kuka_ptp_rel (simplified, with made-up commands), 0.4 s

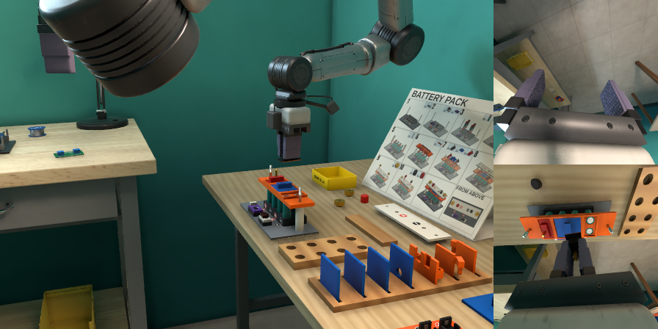R joints -15 43 -35 124 23 -84 10, 218 -250 166, 0 0 -100, -61 79 0, 13. L joints 38 35 -43 117 56 -115 57, 442 193 394, 0 0 -100, 0 100 0, 94. Torso joints 584. Base. Camera 56 836 439, 22 -94 -26, -97 -23 -1

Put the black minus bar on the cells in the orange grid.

R: PTP_REL {A1 -0.93, A2 -6.50, A3 -2.10, A4 -7.14, A5 -6.06, A6 3.35, A7 4.72}
R: GRIP(6.0)
